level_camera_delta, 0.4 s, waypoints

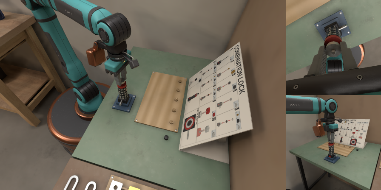R -91 494 486, 0 100 0, -49 0 -87, 28. Camera 655, 0 78 63, 100 0 0

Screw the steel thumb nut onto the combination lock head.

R500501500500500500515
